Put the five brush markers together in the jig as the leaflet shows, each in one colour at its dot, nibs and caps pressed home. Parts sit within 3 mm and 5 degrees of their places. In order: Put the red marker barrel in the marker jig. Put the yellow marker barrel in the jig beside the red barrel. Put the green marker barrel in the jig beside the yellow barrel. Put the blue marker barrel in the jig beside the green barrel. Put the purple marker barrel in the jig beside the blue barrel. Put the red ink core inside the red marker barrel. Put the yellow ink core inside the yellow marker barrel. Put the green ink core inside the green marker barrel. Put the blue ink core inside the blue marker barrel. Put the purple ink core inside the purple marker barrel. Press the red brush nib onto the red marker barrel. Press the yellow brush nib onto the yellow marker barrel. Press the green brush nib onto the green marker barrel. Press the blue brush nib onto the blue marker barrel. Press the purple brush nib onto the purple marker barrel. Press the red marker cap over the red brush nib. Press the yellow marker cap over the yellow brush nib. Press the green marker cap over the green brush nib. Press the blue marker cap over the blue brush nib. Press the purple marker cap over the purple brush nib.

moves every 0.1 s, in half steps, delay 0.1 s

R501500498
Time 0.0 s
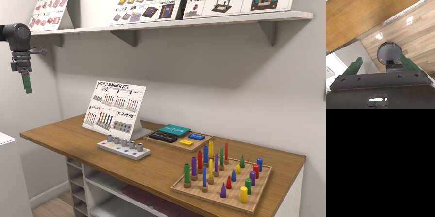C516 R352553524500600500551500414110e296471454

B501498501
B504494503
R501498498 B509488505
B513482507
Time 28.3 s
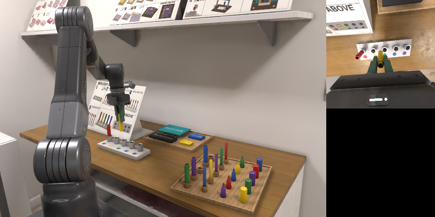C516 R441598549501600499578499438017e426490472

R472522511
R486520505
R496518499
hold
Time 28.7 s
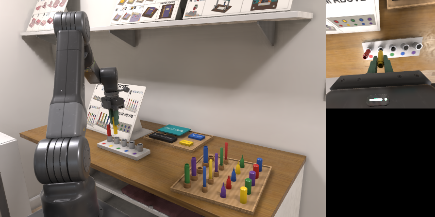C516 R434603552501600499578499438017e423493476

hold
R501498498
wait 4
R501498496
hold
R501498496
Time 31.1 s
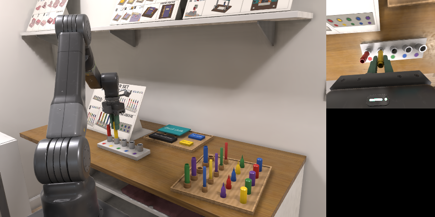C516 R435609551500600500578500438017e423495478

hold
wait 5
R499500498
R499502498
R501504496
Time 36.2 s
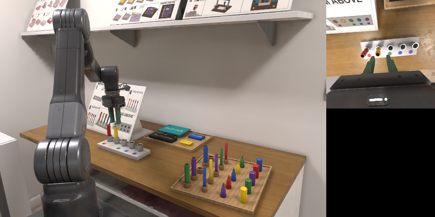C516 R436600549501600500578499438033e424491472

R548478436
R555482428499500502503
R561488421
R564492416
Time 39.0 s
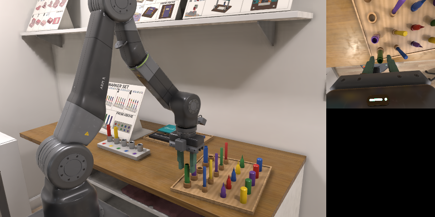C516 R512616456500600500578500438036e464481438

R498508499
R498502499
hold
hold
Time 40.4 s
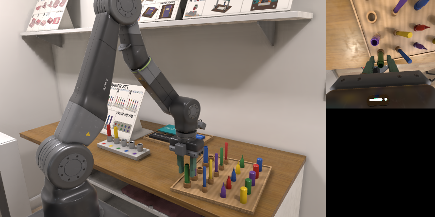C516 R512619456500600500578500438036e466482440

hold
hold
R498500499500500500494
hold
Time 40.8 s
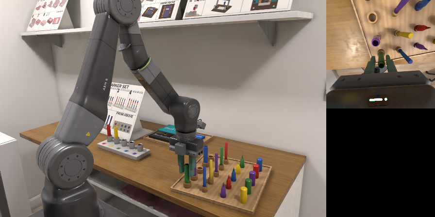C516 R512619457500600500578500438030e466482440

R498498499500500500494
hold
R501498498501500498494
hold
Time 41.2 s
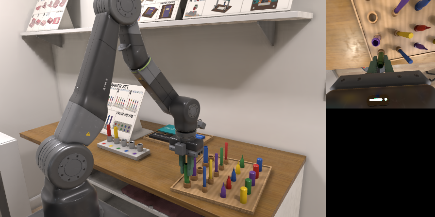C516 R512619457500600500578500438018e466482440

R498500499500500500500
hold
R498500499500500500494
hold
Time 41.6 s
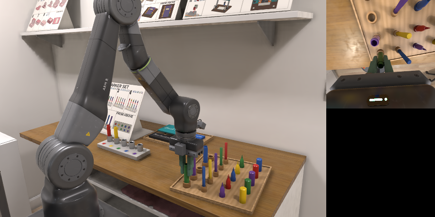C516 R512619457500600500578500438017e466482440

hold
hold
hold
hold
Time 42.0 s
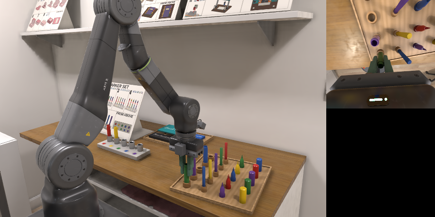C516 R512619457500600500578500438017e466482440

R498490499
R500478500
R498466499
R496456501
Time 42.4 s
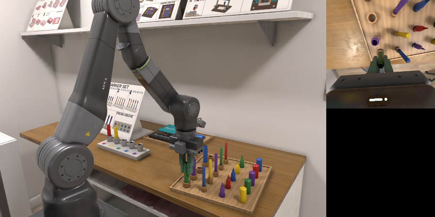C516 R512617457500600500578500438017e464481439

R492450508
R488450515
R481454526
R472458536
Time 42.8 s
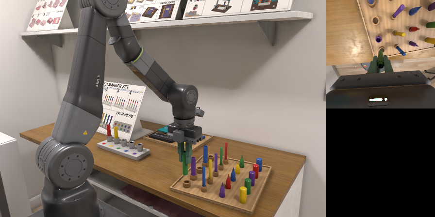C516 R511606459500600500578500438017e457477434

R459462551
R450468563
R441478573
R435486580
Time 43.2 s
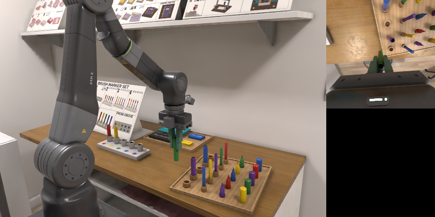C516 R503598469500600499578499438017e448475432

R434492584
R433496586
R433498586
R434500584
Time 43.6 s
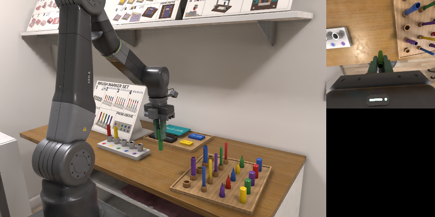C516 R488596488500600499578499438017e443475437

R433502586
R432500589
R430502589
R431502587
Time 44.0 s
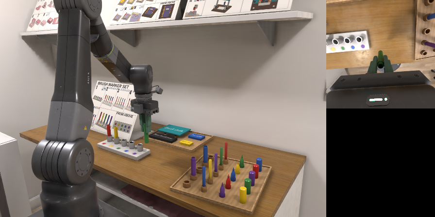C516 R473596507500600499578499438017e438477446

R433502586
R438502585
R441504579
R443504572
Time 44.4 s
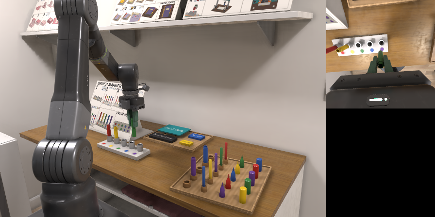C516 R458597526500600499578499438017e433482457

R450510561
R460516549
R472522536
R481524524
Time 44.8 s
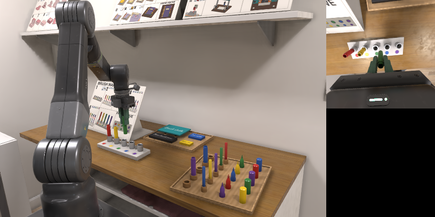C516 R447599540500600499578499438017e429487467

R491522512
R498518501
hold
hold
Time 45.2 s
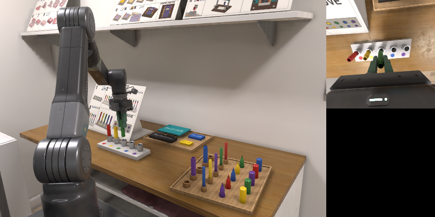C516 R445604544500600500578500438017e428490472

R501498498
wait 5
R501498496
R504498495
hold
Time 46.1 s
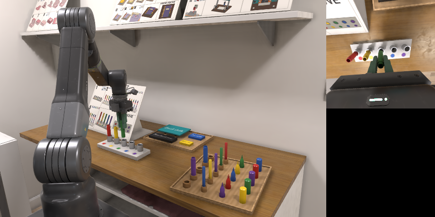C516 R445605544500600500578500438017e428491472

hold
hold
R499500496
R500504494
R502504494
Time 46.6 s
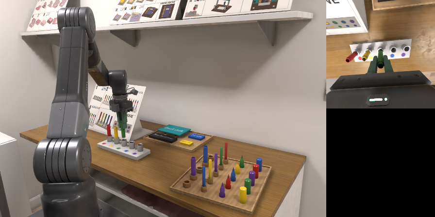C516 R445605544500600500578500438017e428490472

R502504494
R502506494
R501508496
R501508498
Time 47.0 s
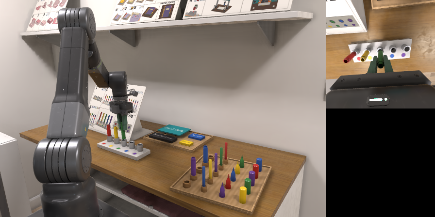C516 R445607543500600500578500438017e428491472

R501508498
R501508498
R501508498
R501512496
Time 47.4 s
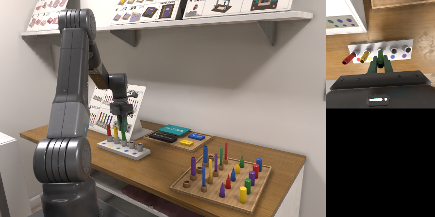C516 R445608543500600500579500438017e428492473

R501496496
hold
hold
hold
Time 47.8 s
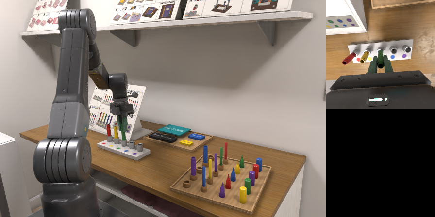C516 R445608543500600500578500438017e428492473

hold
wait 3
R499500498
R499504498
R501506496
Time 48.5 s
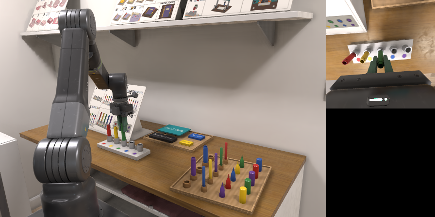C516 R445608543500600500578500438017e428492474

R501508496
R501508496
R499508496
R499506496
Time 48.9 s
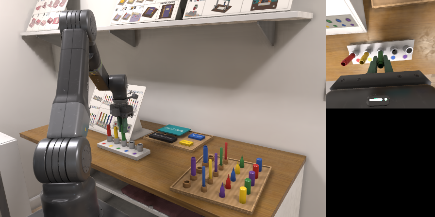C516 R445610544500600500578500438017e428492474

R499506496
R501508496
R501508496
R499508496
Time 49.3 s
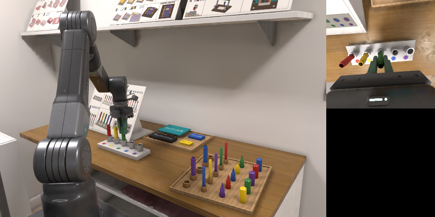C516 R445612544500600500579500438017e428493475

R499506496
R501504496
R501504496
R499504496
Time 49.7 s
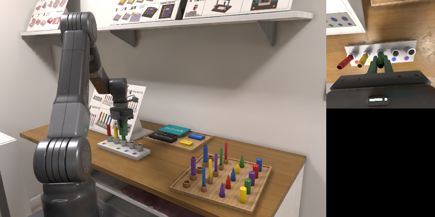C516 R445614544500600500579500438017e428494476

R499504496
R501504496
R501504496
R501504496
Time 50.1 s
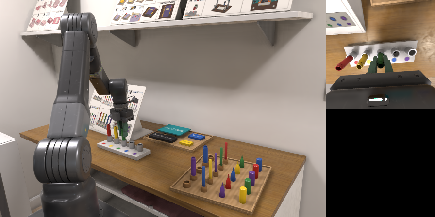C516 R445615544500600500578500438017e428494477

R499504496
hold
hold
R501498496
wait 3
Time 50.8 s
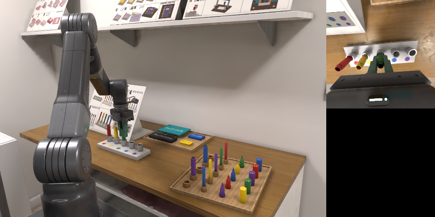C516 R445615544500600500578500438017e428494477

hold
hold
R499498496500500500516
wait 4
R501498498
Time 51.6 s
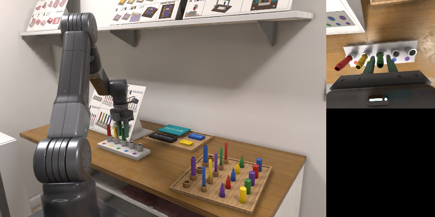C516 R445615543500600500578500438033e428494477

hold
hold
R501498496
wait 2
R499488498
R499478498
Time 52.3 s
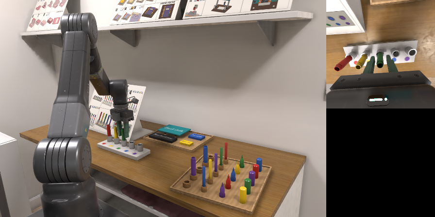C516 R445615543500600500578500438033e428494477

R501464498
R501454498
R502450499
R505452497
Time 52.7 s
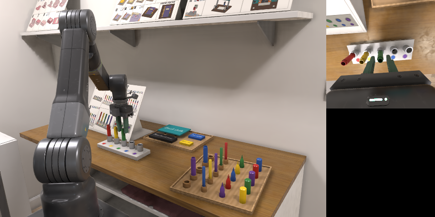C516 R445608543500600500578500438033e428491473

R515458490
R526464482
R541468472
R555472465
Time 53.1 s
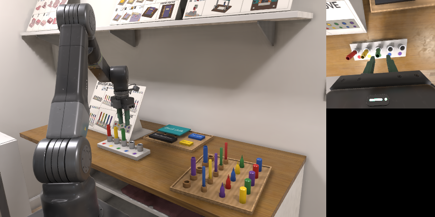C516 R448599542500600500578500438033e429488468

R572478457
R584486450498500499503
R592490444
R592494442
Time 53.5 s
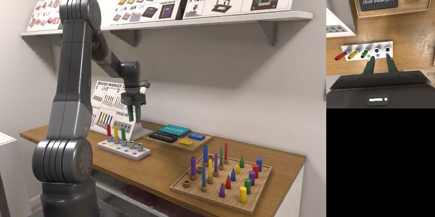C516 R463595533500600500578500438033e436484462

R590496444
R589498446
R592498444
R592498444
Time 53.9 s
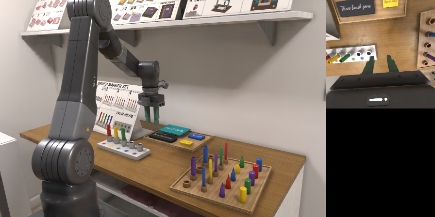C516 R483594521499600500578500438036e444483457

R592498444
R592498444
R590500442
R590504444
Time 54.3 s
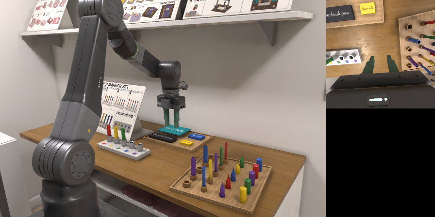C516 R504594509499600500578500438036e453483453

R586510449
R581514454
R569520461
R555526467
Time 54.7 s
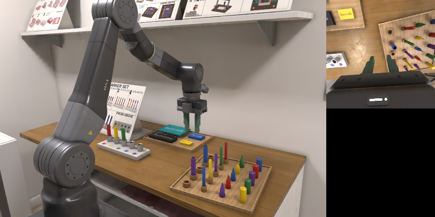C516 R524596498499600499579500438036e463485451

R538532475
R528538483
R515546490
R505552495
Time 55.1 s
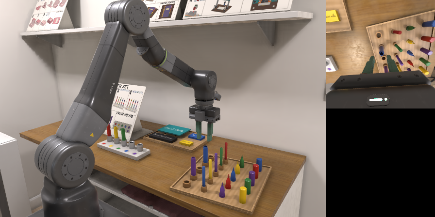C516 R533604493500600499579500438036e471489453

R499552496
R499546498
R498534499
R496522499
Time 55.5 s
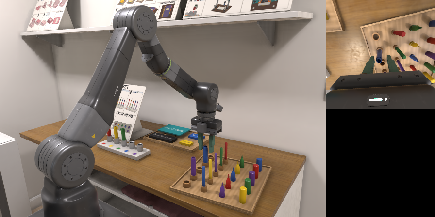C516 R534615492500600499578500438036e476494457

R496510499
R498502499
hold
hold
